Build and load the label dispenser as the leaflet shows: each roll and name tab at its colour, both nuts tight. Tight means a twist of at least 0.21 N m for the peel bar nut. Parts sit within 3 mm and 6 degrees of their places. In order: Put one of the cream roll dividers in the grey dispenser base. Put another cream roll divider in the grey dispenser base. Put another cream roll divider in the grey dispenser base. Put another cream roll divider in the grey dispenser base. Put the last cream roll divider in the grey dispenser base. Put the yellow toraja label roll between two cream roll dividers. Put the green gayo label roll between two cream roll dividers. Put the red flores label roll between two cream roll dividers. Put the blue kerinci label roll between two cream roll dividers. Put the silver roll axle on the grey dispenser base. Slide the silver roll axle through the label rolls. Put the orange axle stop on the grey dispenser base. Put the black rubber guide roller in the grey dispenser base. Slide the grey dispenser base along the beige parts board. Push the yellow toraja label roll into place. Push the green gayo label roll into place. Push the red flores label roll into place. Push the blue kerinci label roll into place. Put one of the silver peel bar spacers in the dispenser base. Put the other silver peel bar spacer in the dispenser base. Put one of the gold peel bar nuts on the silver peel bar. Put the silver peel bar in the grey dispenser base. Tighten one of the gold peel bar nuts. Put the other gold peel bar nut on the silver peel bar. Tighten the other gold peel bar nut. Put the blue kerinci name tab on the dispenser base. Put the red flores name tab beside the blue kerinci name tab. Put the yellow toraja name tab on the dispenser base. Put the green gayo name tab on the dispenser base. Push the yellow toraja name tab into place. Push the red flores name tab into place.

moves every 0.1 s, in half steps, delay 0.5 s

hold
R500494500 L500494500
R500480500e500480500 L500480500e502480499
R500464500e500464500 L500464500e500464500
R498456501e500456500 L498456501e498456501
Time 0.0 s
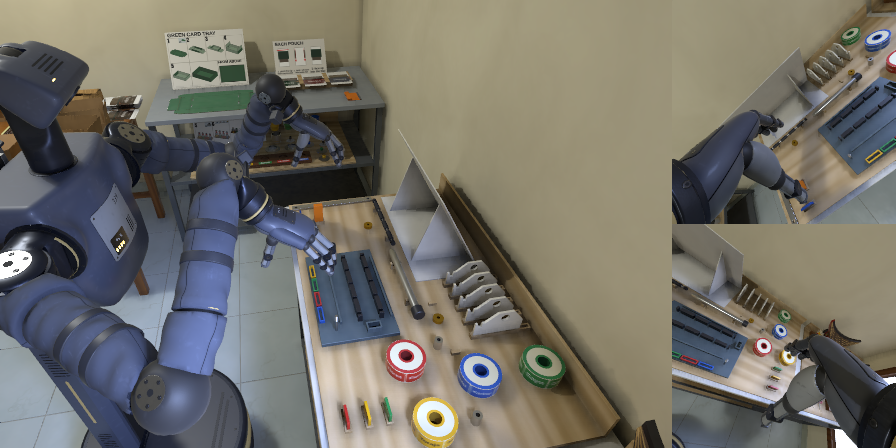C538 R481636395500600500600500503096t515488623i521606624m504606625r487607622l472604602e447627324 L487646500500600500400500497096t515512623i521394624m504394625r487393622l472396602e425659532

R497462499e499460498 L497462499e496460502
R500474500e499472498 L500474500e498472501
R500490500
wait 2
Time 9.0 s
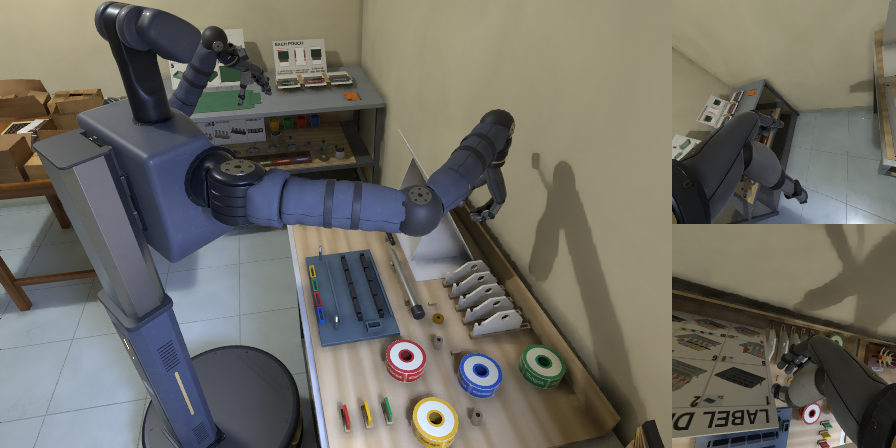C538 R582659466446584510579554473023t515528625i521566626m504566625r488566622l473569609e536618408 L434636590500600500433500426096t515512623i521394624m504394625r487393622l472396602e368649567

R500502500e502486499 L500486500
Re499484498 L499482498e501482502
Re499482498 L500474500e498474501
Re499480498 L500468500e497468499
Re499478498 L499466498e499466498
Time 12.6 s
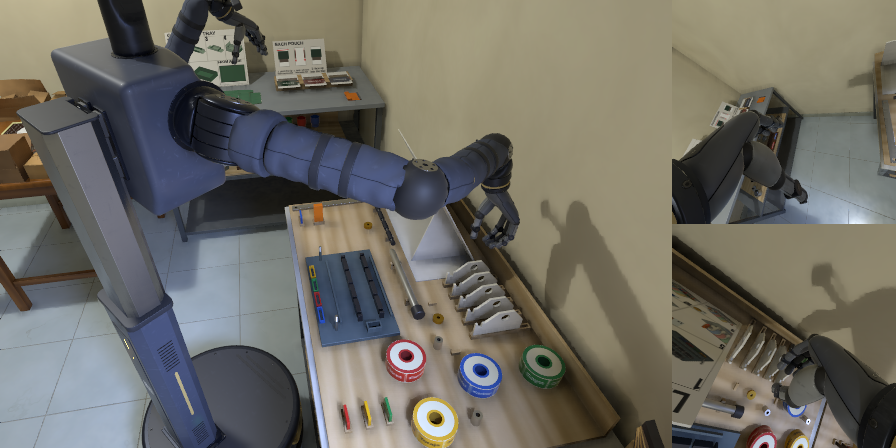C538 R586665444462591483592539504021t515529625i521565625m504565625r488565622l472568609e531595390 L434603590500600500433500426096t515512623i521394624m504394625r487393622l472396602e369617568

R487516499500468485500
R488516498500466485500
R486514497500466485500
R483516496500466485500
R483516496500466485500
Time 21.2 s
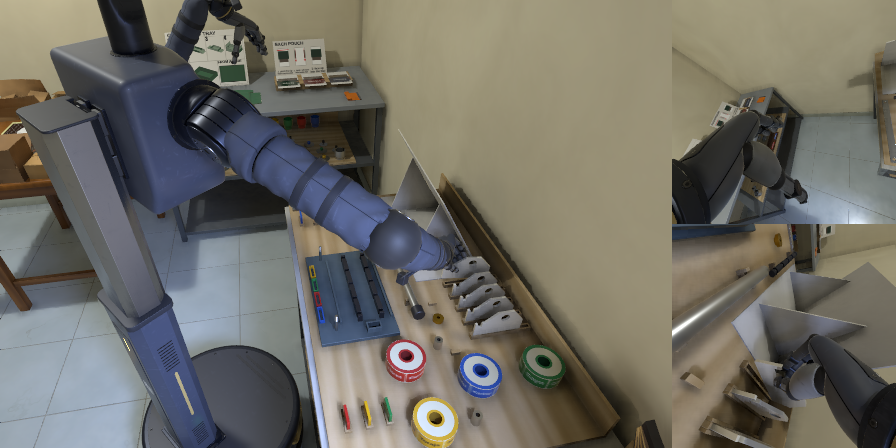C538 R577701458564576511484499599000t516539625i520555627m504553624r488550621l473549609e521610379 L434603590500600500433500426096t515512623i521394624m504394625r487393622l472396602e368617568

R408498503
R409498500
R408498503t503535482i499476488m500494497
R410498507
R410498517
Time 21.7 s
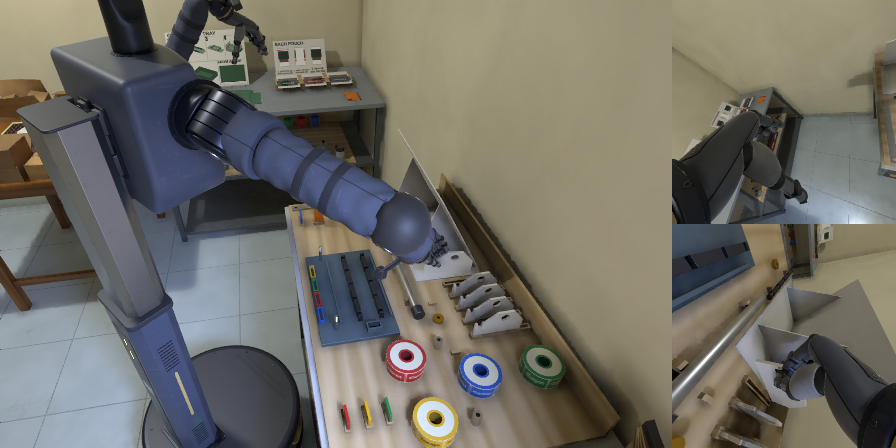C538 R562696457565576511484500599000t516539625i520555627m504553624r488550621l473548609e523600376 L434603590500600500433500426096t515512623i521394624m504394625r487393622l472396602e368617568

R414500527
R419504535
R422508541e506544536
R420506543
R421500545
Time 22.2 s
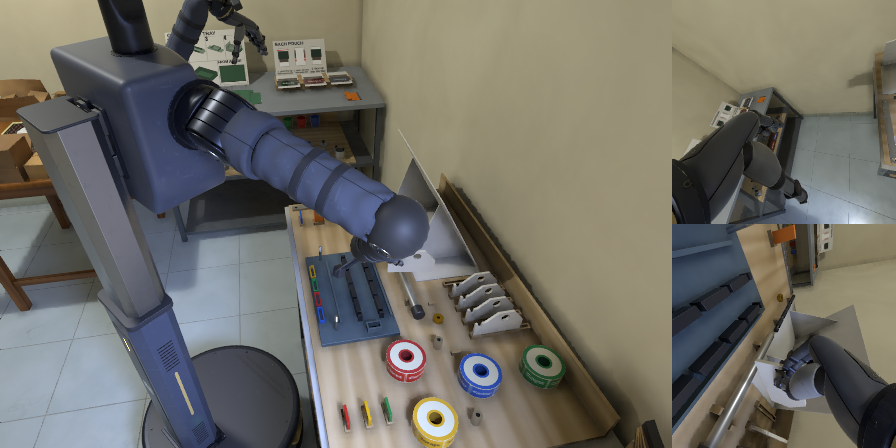C538 R538695458565576511484500599000t516540625i521555627m504553624r488550621l473549609e521600374 L434603590500600500433500426096t515512623i521394624m504394625r487393622l472396602e368617568

R418502542
R420502542t502534482e493558551
R433504536
R452502530
R475502517
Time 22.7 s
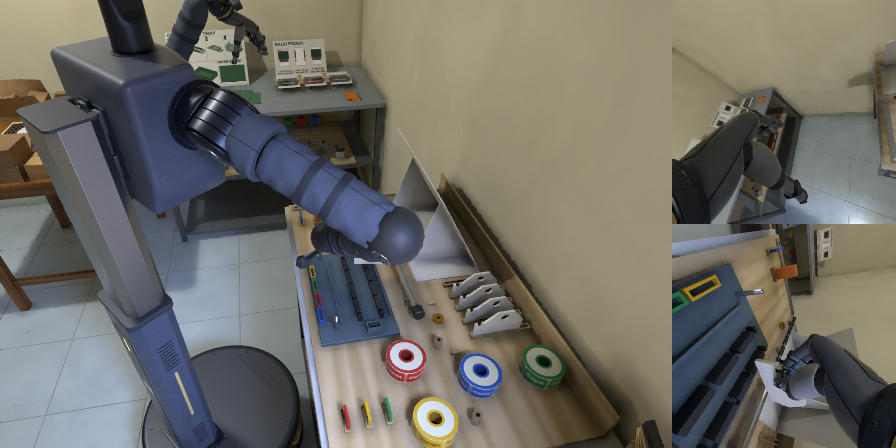C538 R516696468565576511484500599000t516540624i521555627m504553624r488550621l473549609e522610381 L434603590500600500433500426096t515512623i521394624m504394625r487393622l472396602e368617568

hold
hold
hold
hold
hold
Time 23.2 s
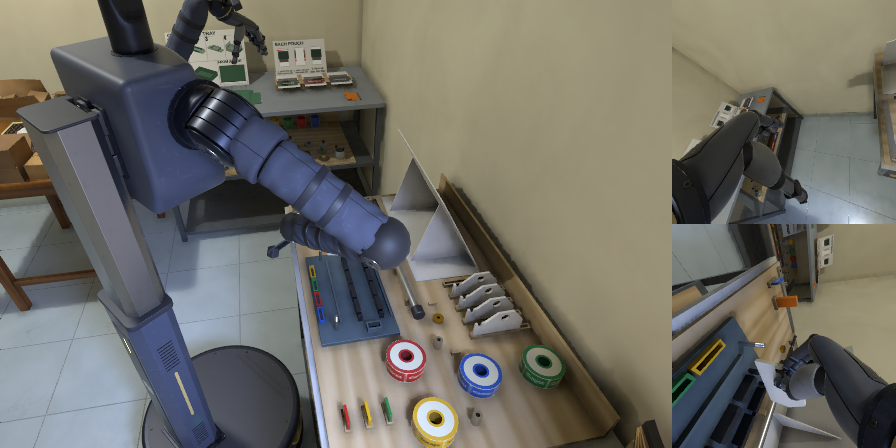C538 R499697478565576511484500599000t516540624i521555627m504553624r488551621l473549609e520624393 L434603590500600500433500426096t515512623i521394624m504394625r487393622l472396602e368617568

R502500499500496500500t501534483i498475488r500496498l501499500
R504502498497494499500
R505506496495490498500
R505506496495486498500
R506506498493484499500
R504506498493486499500
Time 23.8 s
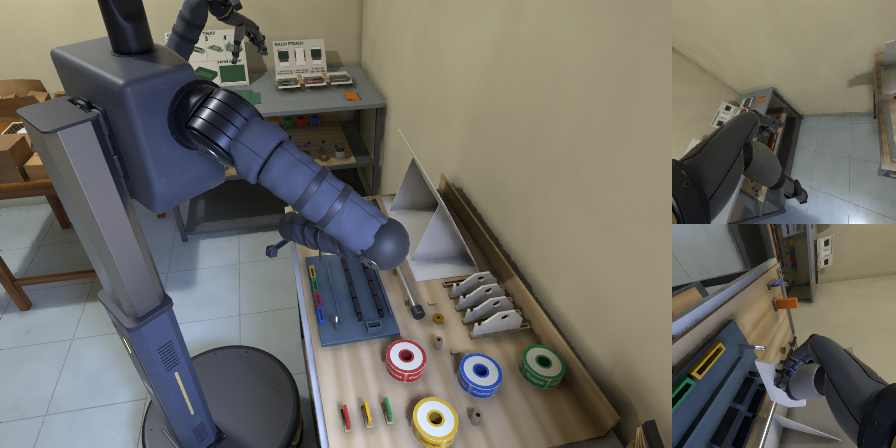C538 R499697478565576511484500599000t516540624i521555627m504553624r488551621l473549609e520625393 L434603590500600500433500426096t515512623i521394624m504394625r487393622l472396602e368617568

R502506499495488498500
R500506500497492499500
R500502500
hold
hold
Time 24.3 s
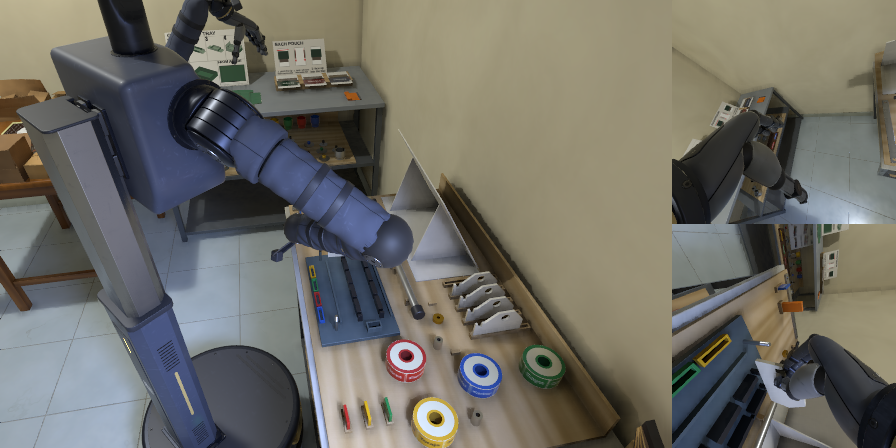C538 R500698477564575514474504596000t516540625i521555627m504553624r487550621l473548609e521622392 L434603590500600500433500426096t515512623i521394624m504394625r487393622l472396602e368617568

hold
R500500500497498499500
R501504502t500533483m501495498r501495498l499500500
R499504503498498501500
R500504500
R500506500500498500500
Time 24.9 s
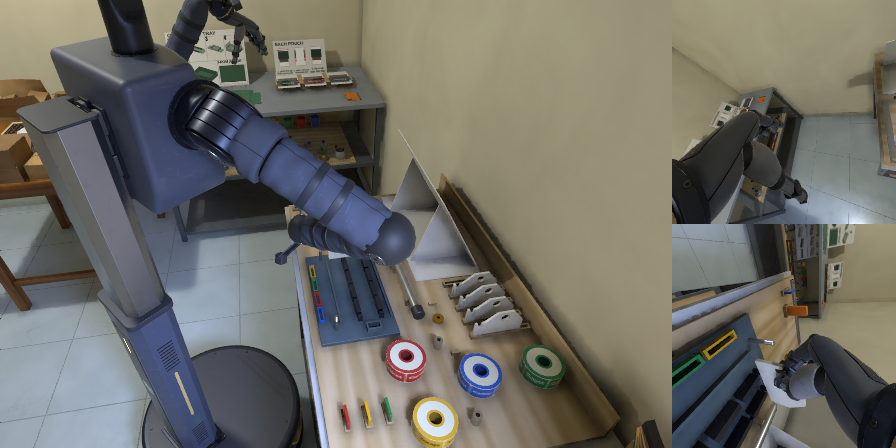C538 R500699477564575516468507594000t516540625i521555627m504553624r487550621l473548609e522621392 L434603590500600500433500426096t515512623i521394624m504394625r487393622l472396602e368617568

R500508500
R500500500 B500500500
Rl501500499
hold
hold
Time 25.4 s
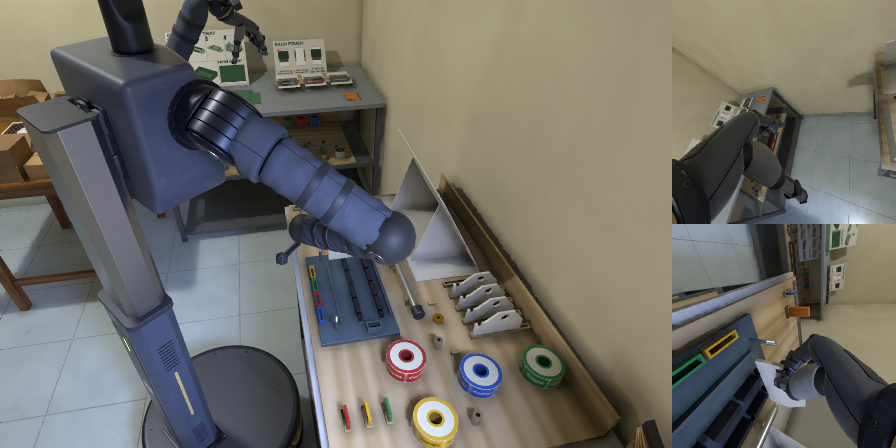C538 R500700478564575516466508594000t515540625i520555626m504553625r487550621l472548609e522621393 L434603590500600500433500426096t515512623i521394624m504394625r487393622l472396602e368617568

hold
hold
hold
R501500502
hold
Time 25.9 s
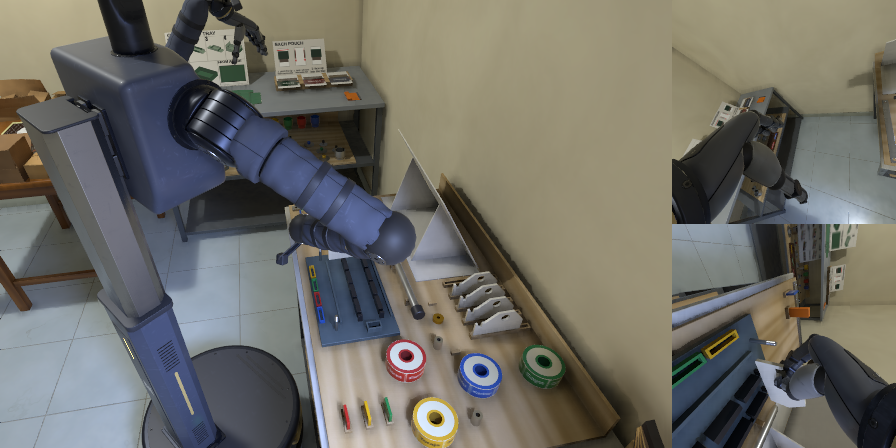C538 R500700478564575517466508594000t515540625i520555626m504553625r487550622l473548608e522621393 L434603590500600500433500426096t515512623i521394624m504394625r487393622l472396602e368617568

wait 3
R501498497
R500498496
R498500496
hold
R500502500
R500504500
R500506500
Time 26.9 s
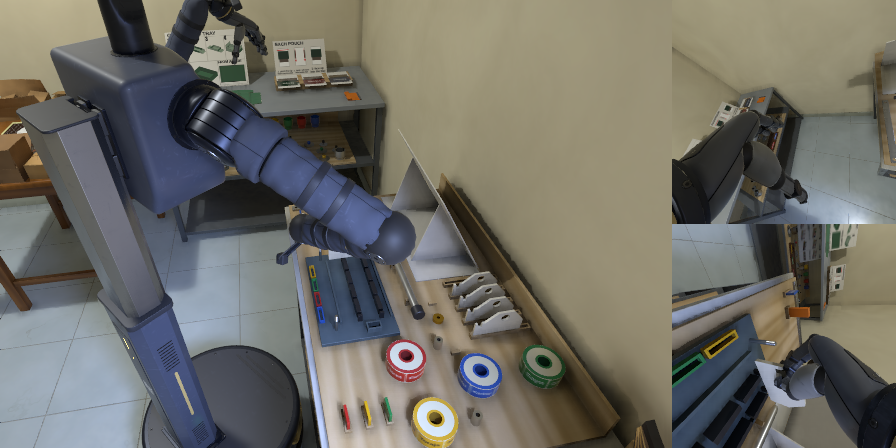C538 R500700478564575516466508594000t515540625i520555626m504553625r487550622l473548608e522621393 L434603590500600500433500426096t515512623i521394624m504394625r487393622l472396602e368617568

R500500500
hold
hold
Rt501532484r501494497
R500498500
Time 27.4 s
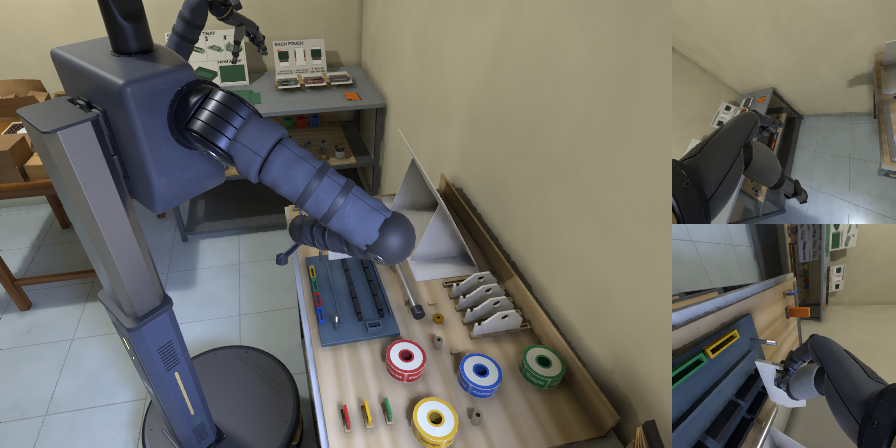C538 R500700477564575517466508594000t515540625i520555626m504553625r487550622l473548608e522621392 L434603590500600500433500426096t515512623i521394624m504394625r487393622l472396602e368617568

hold
hold
hold
hold
hold
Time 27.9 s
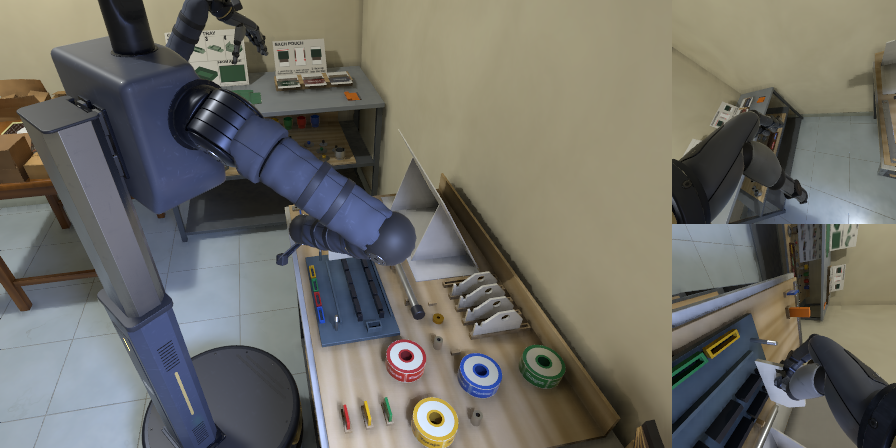C538 R500700477564575516466508594000t515540625i520555626m504553625r487550622l473549608e522621392 L434603590500600500433500426096t515512623i521394624m504394625r487393622l472396602e368617568

hold
R500500500
hold
R497498497
hold
R497500499
R500504500
R500504500
R500506500
R501508497
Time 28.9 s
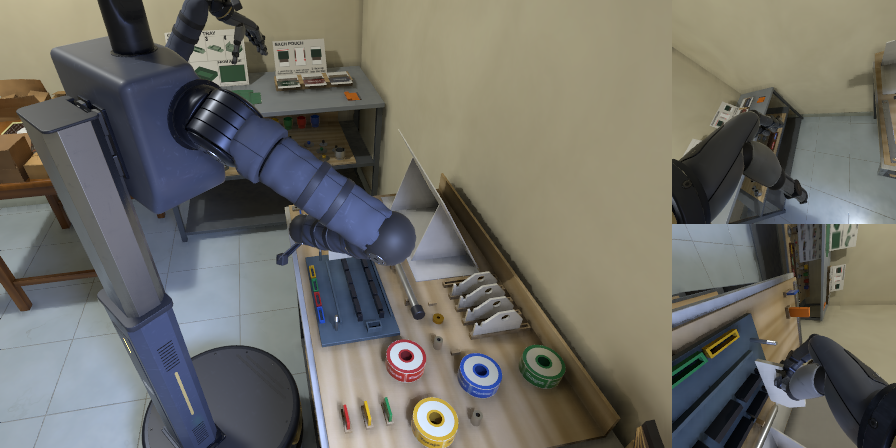C538 R500700477564575517466508594000t515540625i520555626m504553625r487550621l473548608e522621392 L434603590500600500433500426096t515512623i521394624m504394625r487393622l472396602e368617568

R502500499
R501500497
hold
hold
Rt500532485i498475488r502493497
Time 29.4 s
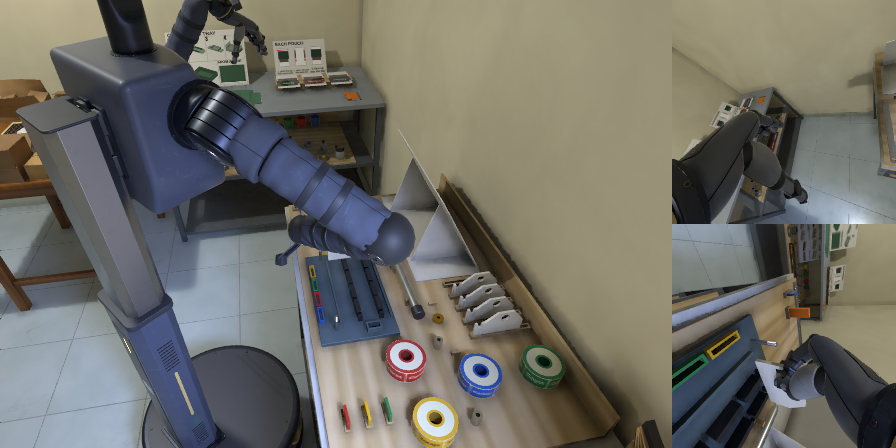C538 R500700477564575517466508594000t515540625i520555626m504553625r487550621l473549608e522621392 L434603590500600500433500426096t515512623i521394624m504394625r487393622l472396602e368617568

hold
hold
hold
Rt500533483i497477489m500496498r501493496
hold
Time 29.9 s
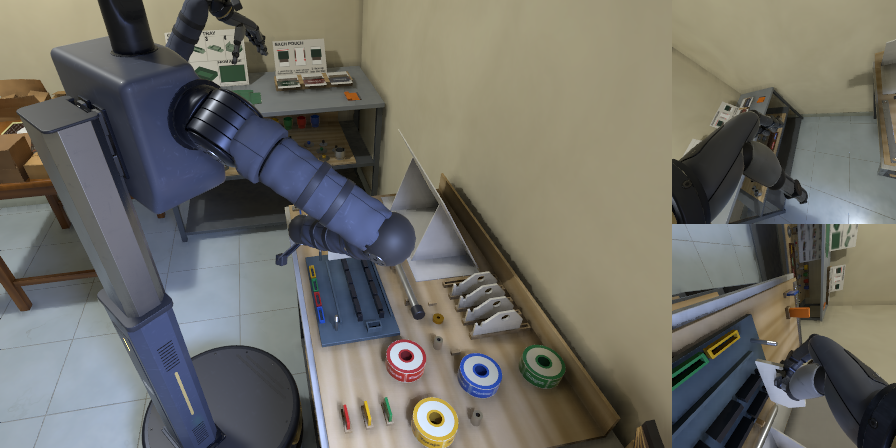C538 R500700477564575517466508594000t515540625i520555626m504553625r487550621l473548608e522621392 L434603590500600500433500426096t515512623i521394624m504394625r487393622l472396602e368617568

hold
R502498499
R500496500498502501500
R499496503498504501500
R497496503498506501500
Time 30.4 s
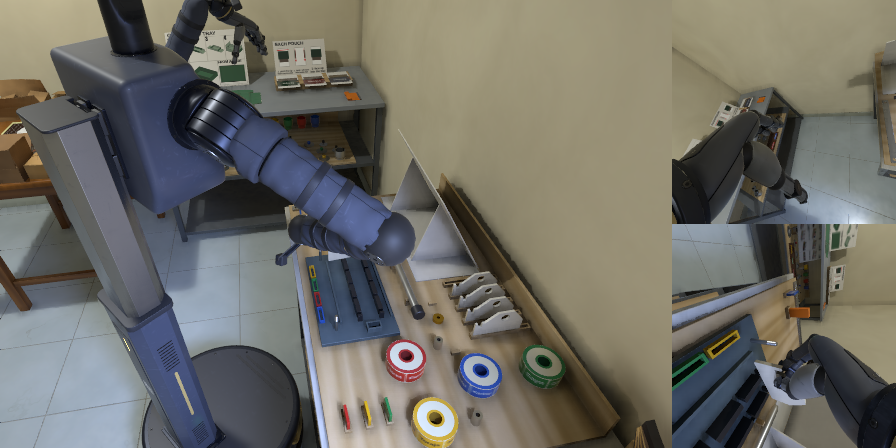C538 R500700477564575517466508594000t515539625i522554626m504553625r488550622l473548608e522621392 L434603590500600500433500426096t515512623i521394624m504394625r487393622l472396602e368617568

R499498503498508501500
R498498501498508501500
R498500501498504501500
hold
hold
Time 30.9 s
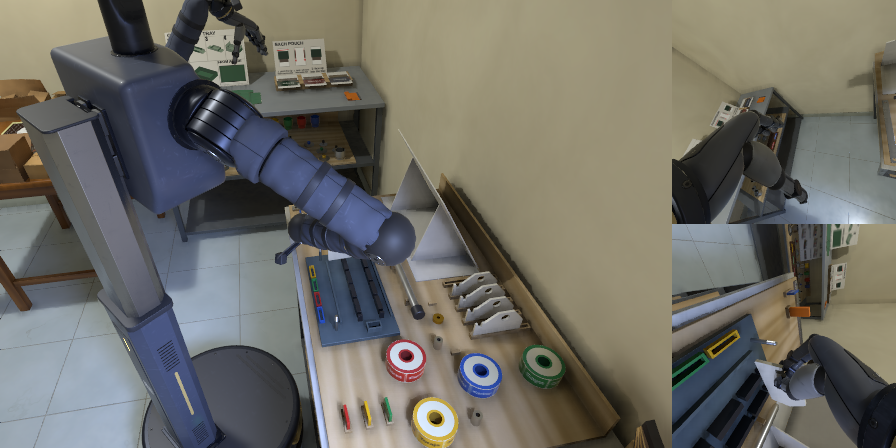C538 R500700477564576515467509594000t515539625i521554626m504553625r487550621l473548608e522621392 L434603590500600500433500426096t515512623i521394624m504394625r487393622l472396602e368617568

hold
hold
R500498500500498500500
R503498501498496501500
R503500501498496501500
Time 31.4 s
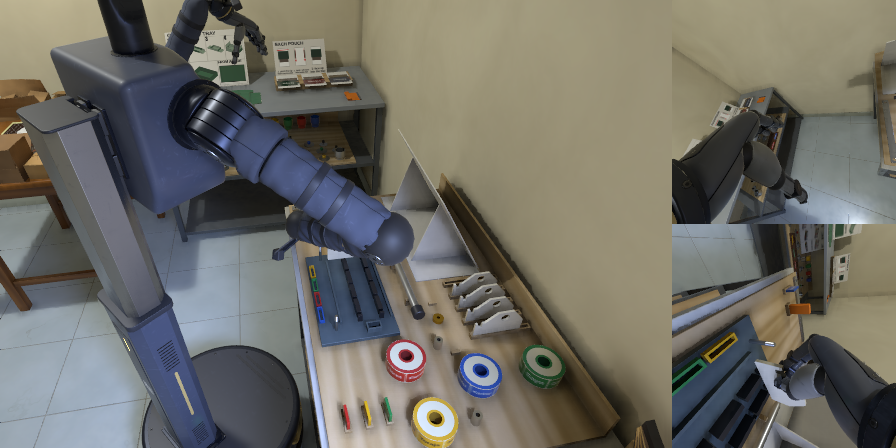C538 R500700477564576511472510595000t515539625i521554626m504553625r487550621l473548608e521622394 L434603590500600500433500426096t515512623i521394624m504394625r487393622l472396602e368617568

R502500499498498501500t501532484i498476488
R500502500
R500504500
hold
R499502498
R499504498
hold
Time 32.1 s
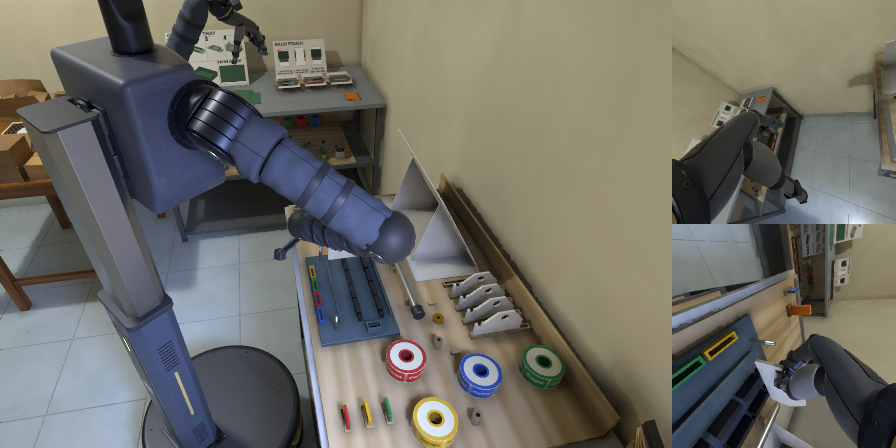C538 R500699477563577511469511595000t515539625i521554626m504553625r487550621l473548608e522621394 L434603590500600500433500426096t515512623i521394624m504394625r487393622l472396602e368617568

R500500500
hold
hold
hold
hold
hold
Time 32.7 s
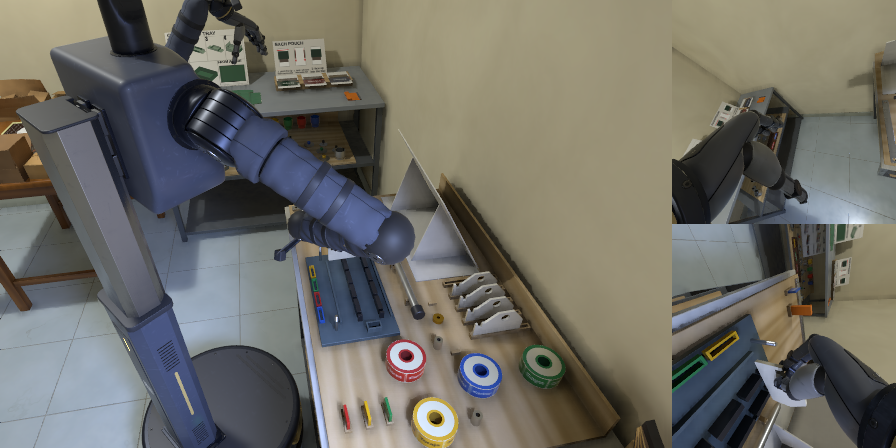C538 R500700477563577511469511595000t515539625i521554626m504553625r488549621l473548608e522622394 L434603590500600500433500426096t515512623i521394624m504394625r487393622l472396602e368617568

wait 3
R499500498
hold
R500500500
R500498500499500503500
R499496503500500504500
R499496503500500504500
hold
R500502500
hold
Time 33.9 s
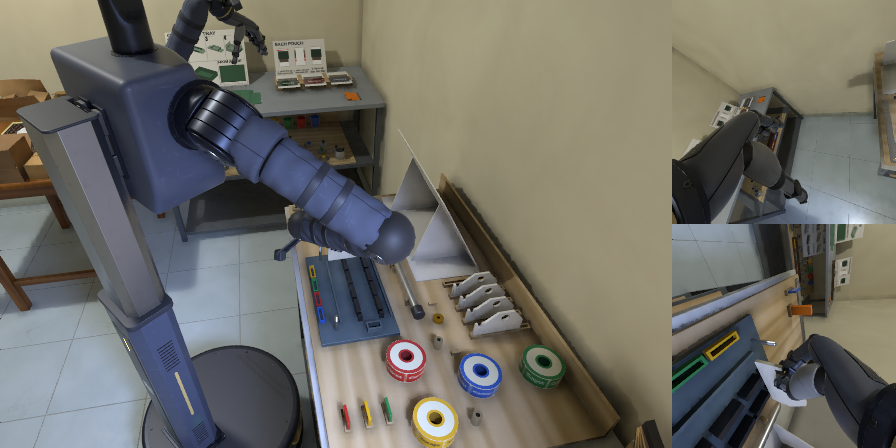C538 R500700477563577511469511595000t515539625i521554626m504553625r488549621l473548608e522621394 L434603590500600500433500426096t515512623i521394624m504394625r487393622l472396602e368617568

R500502500
R502502499
R500504500
hold
R500504500
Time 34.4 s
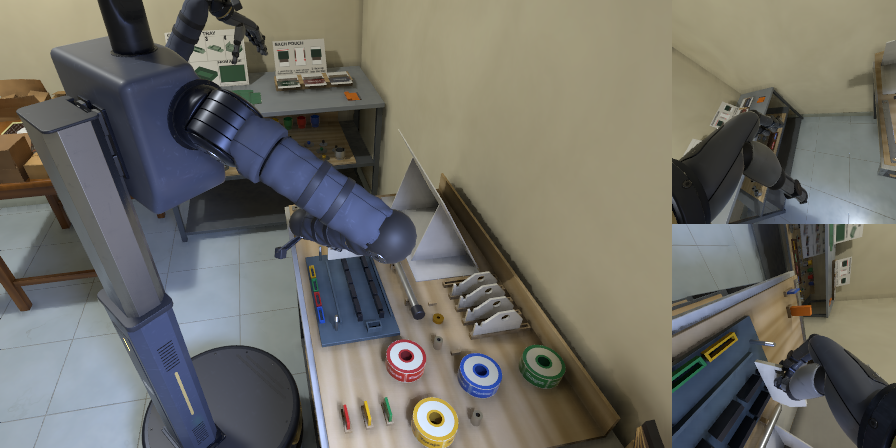C538 R500700477561578511469511594000t515539625i521554626m504553625r488549621l473548608e522621394 L434603590500600500433500426096t515512623i521394624m504394625r487393622l472396602e368617568

R500506500
R500500500
hold
hold
hold
hold
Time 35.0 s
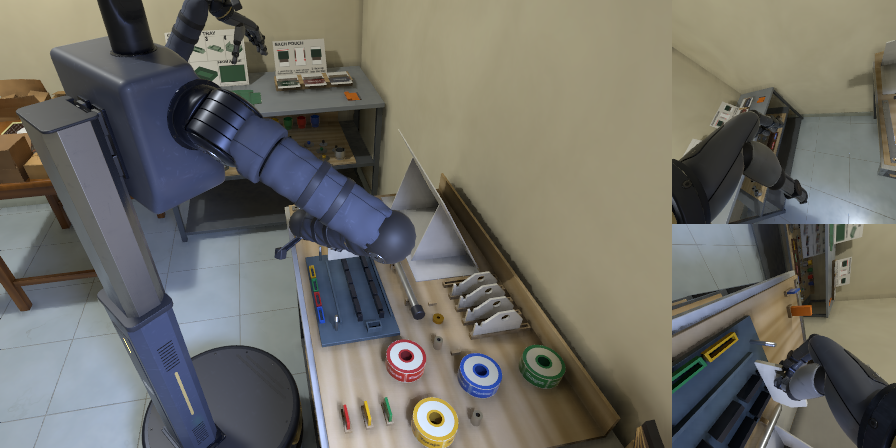C538 R500700478561578511469511595000t515539625i521554626m504553624r488549621l473548608e522621394 L434603590500600500433500426096t515512623i521394624m504394625r487393622l472396602e368617568

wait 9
R501500497i498476488m500497499r501495497
hold
hold
hold
R500502500
hold
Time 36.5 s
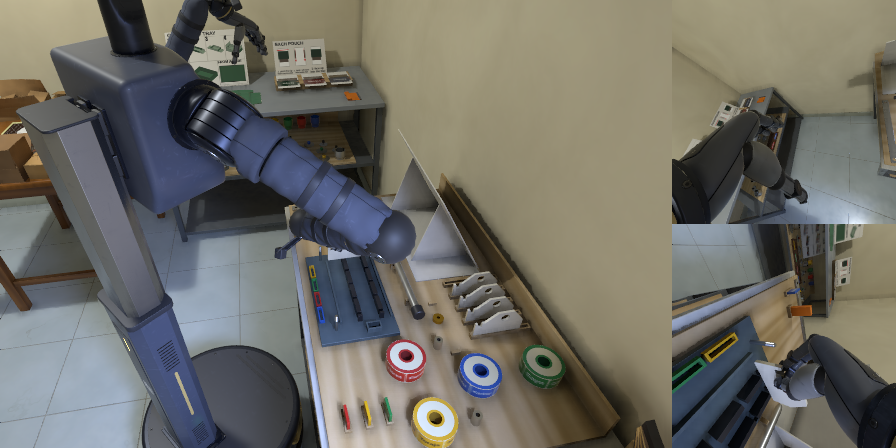C538 R500700478561578511469511594000t515539625i521554626m504553624r488549621l473548608e522621394 L434603590500600500433500426096t515512623i521394624m504394625r487393622l472396602e368617568

hold
R500500500
hold
hold
R499500498
hold
Rt501533485r501496498
R500502500
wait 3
R502500499
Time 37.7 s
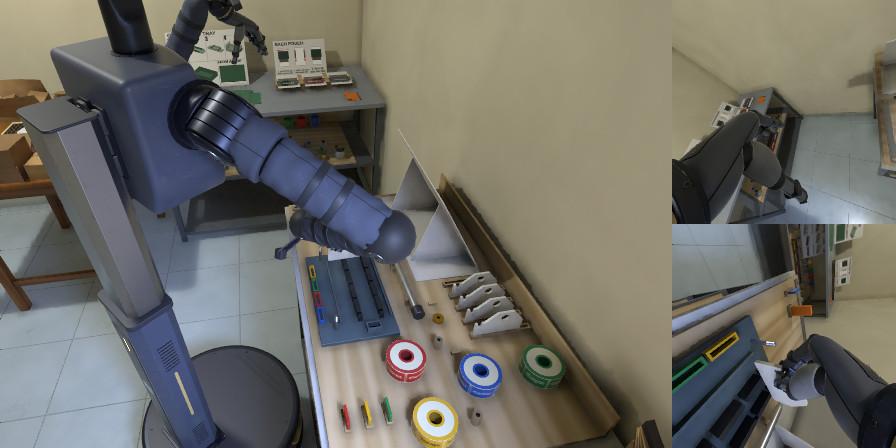C538 R500700477561578511469511594000t515539625i521554626m504553625r487550621l473548608e522621393 L434603590500600500433500426096t515512623i521394624m504394625r487393622l472396602e368617568

hold
R500500500
hold
hold
hold
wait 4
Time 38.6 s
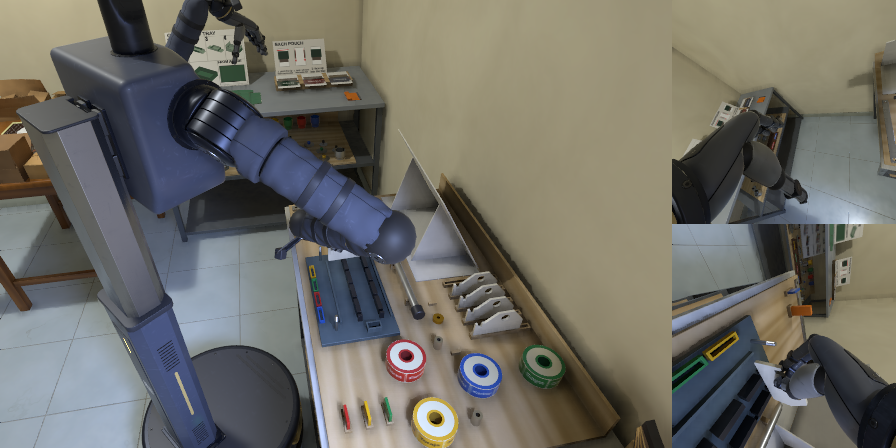C538 R500700477561578511469511594000t515539625i521554626m504553625r488550621l473549608e522621393 L434603590500600500433500426096t515512623i521394624m504394625r487393622l472396602e368617568

hold
hold
hold
R500502500
hold
R500500500
hold
R499500503
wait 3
R500502500
hold
Rr501497498
hold
hold
R500506500
hold
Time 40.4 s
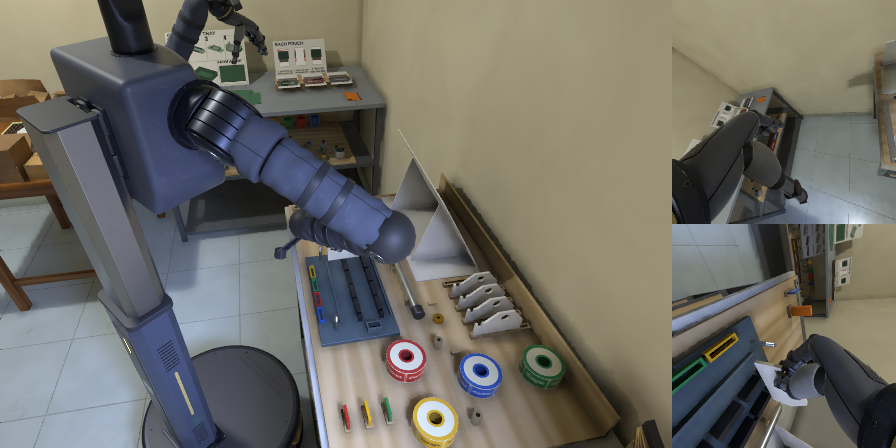C538 R500700477561578511469511594000t515539625i521554626m504553625r488550621l473549608e522621394 L434603590500600500433500426096t515512623i521394624m504394625r487393622l472396602e368617568

R501508497
hold
R502508499499500503500t502533484r500497499l502499500
hold
hold
R501510497
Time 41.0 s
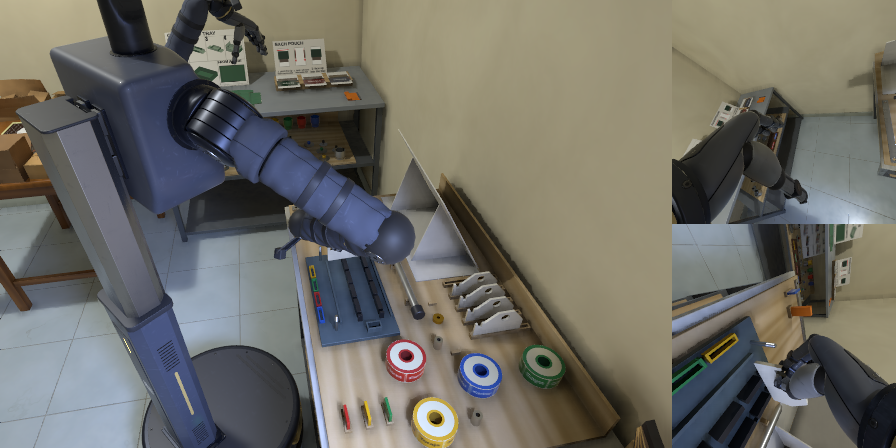C538 R499700478561578511469511594000t515539625i521554626m504553625r488551621l473549608e522621394 L434603590500600500433500426096t515512623i521394624m504394625r487393622l472396602e368617568

hold
hold
R503508497
hold
hold
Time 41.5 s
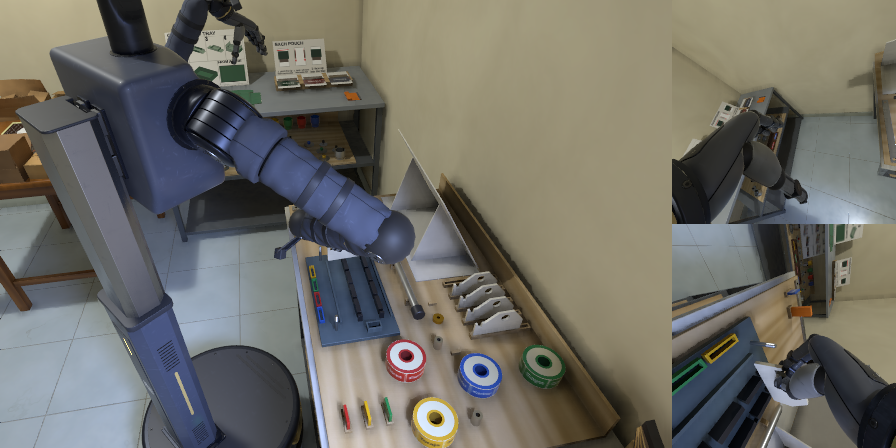C538 R499700478561578511469511594000t514539625i521554626m504553625r488551621l473550609e522621394 L434603590500600500433500426096t515512623i521394624m504394625r487393622l472396602e368617568

R502510499
Rt503533484l500498499
hold
R503510497
hold
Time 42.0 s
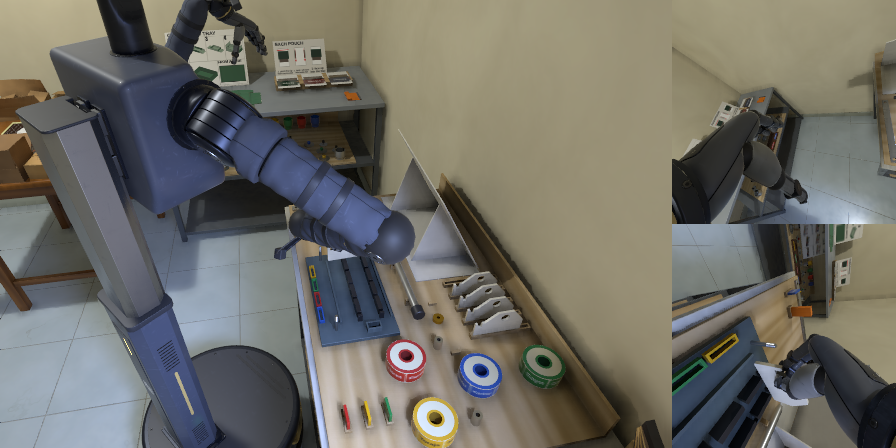C538 R499700478561578511469511594000t514539625i521554626m504553625r488551621l473549609e522621394 L434603590500600500433500426096t515512623i521394624m504394625r487393622l472396602e368617568

hold
hold
hold
hold
hold
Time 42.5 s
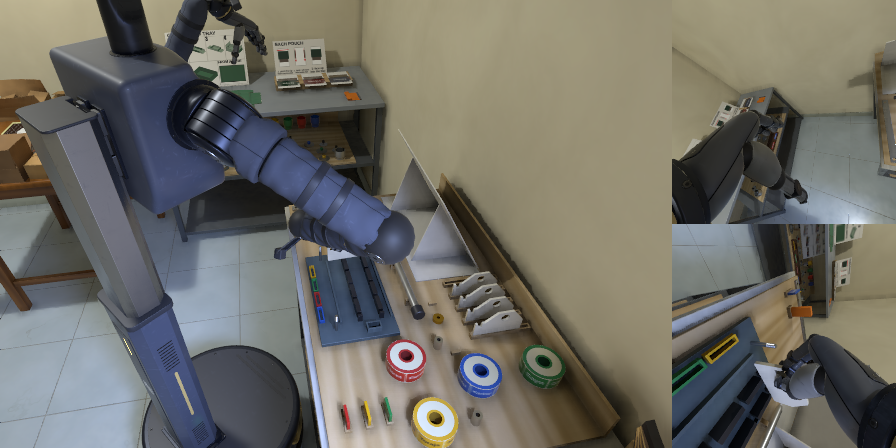C538 R499700478561578511469511594000t514539625i521554626m504553625r488551621l473549609e522621394 L434603590500600500433500426096t515512623i521394624m504394625r487393622l472396602e368617568

hold
hold
Rt504533484m500497499r500498499l501498499
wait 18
R504506498t505533484r500499500
R504504498
R504502498
R502502499
R500502500498500501500
R501502502496502500500
R500502504493502499500
R500500506491502499500
R502500504492502501500
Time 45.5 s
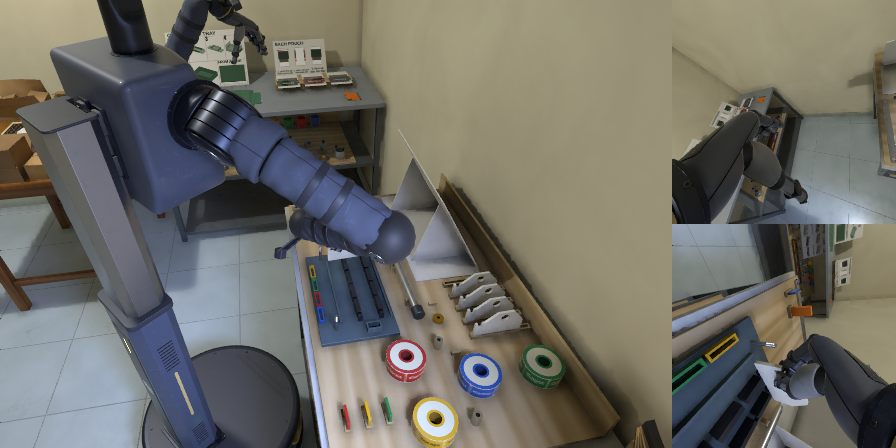C538 R500700477561579511469511594000t515539625i521554626m504553625r487551621l473549608e522621393 L434603590500600500433500426096t515512623i521394624m504394625r487393622l472396602e368617568

R502502504494502500500
hold
R500500500
hold
hold
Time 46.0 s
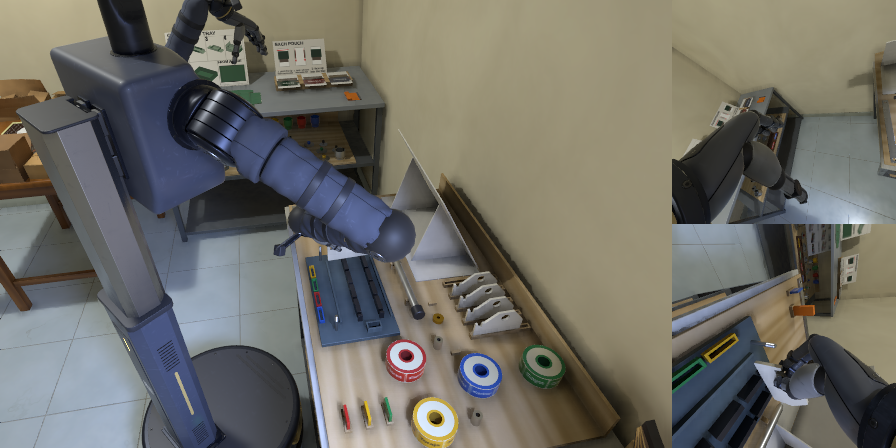C538 R500700478561579506470516594000t515539625i521554626m504553625r487551621l473549608e522622396 L434603590500600500433500426096t515512623i521394624m504394625r487393622l472396602e368617568

R500502500
hold
hold
R501500502t503532485m500496498r501498499l499498499
hold
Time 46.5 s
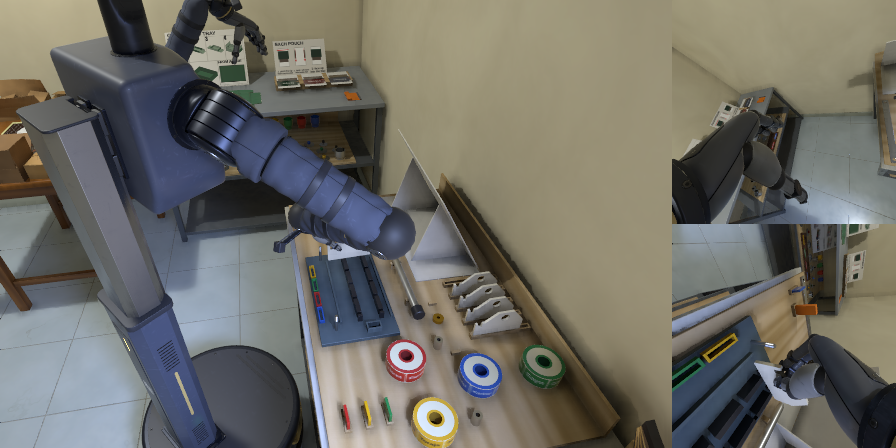C538 R500700478562579504471518594000t516539625i521554626m504553625r487551621l473548608e523622397 L434603590500600500433500426096t515512623i521394624m504394625r487393622l472396602e368617568

hold
R500502500
hold
hold
R501500502
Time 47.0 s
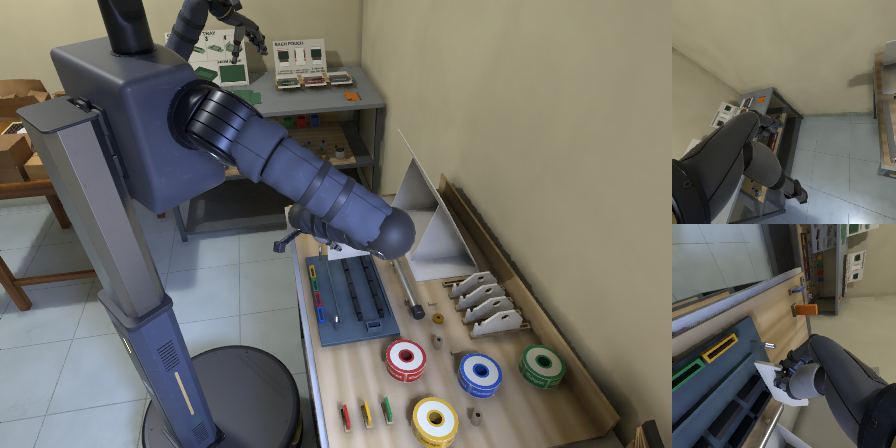C538 R500700479561579504471518594000t516539625i521554626m504553625r487551621l473548608e523622397 L434603590500600500433500426096t515512623i521394624m504394625r487393622l472396602e368617568

hold
hold
R500502500
hold
hold
hold
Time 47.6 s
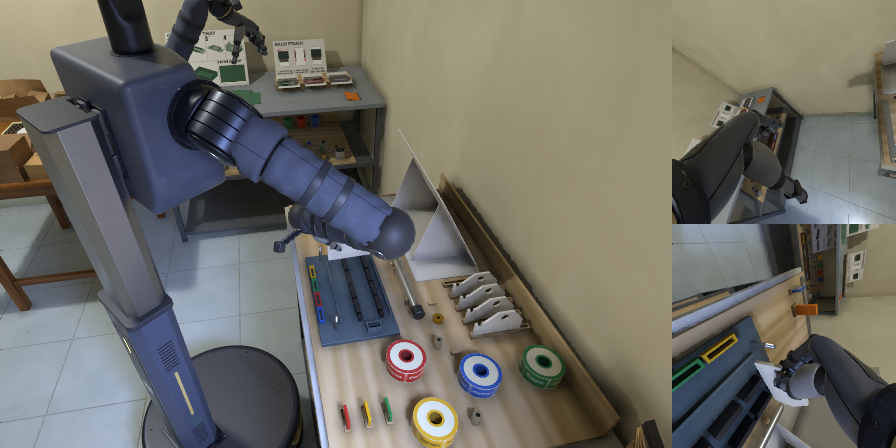C538 R500700479562579504471518594000t516539625i521554626m503553625r488551621l473548608e523622398 L434603590500600500433500426096t515512623i521394624m504394625r487393622l472396602e368617568

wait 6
R501500502500502500500
hold
hold
R500502500501502502500t502532485m501496498r500499500l501498500
hold
R501500502500502500500
hold
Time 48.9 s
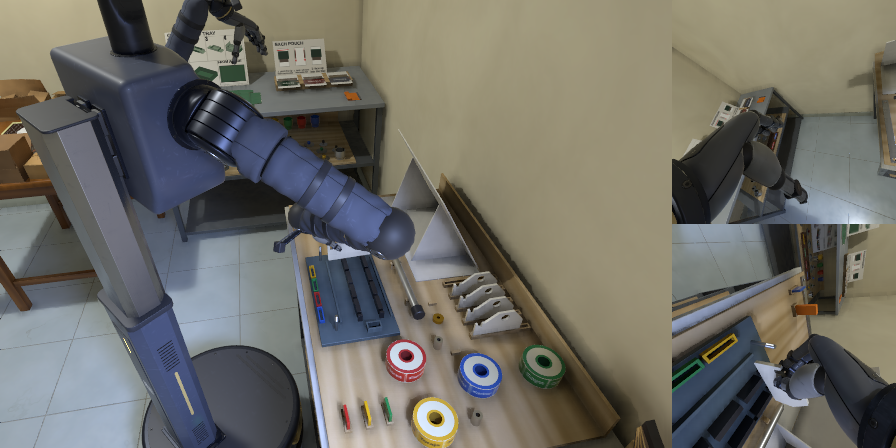C538 R500700479562579503472518594000t516539625i521554626m503553625r488551621l473548608e522623398 L434603590500600500433500426096t515512623i521394624m504394625r487393622l472396602e368617568

hold
R498500501500502500500
hold
R498502501500502500500
hold
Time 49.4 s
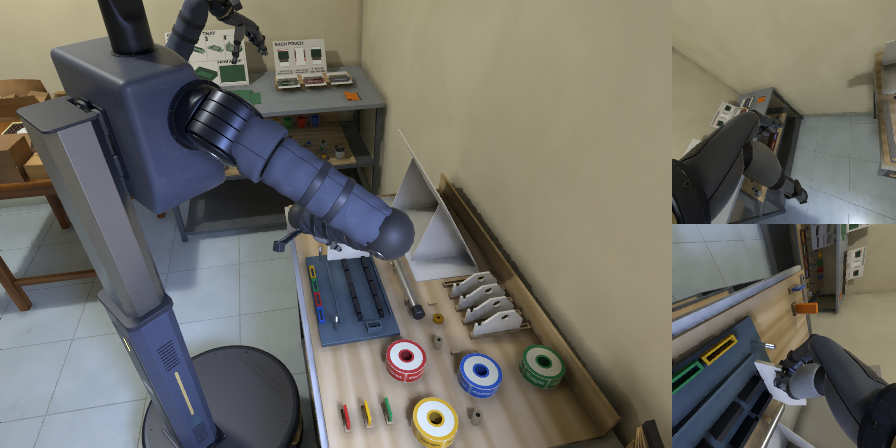C538 R500701479561579502473518595000t516539625i521554626m504553625r487552621l472548609e522623398 L434603590500600500433500426096t515512623i521394624m504394625r487393622l472396602e368617568

R501502502500502500500
Rt501532485r500497499l503498499
hold
hold
hold
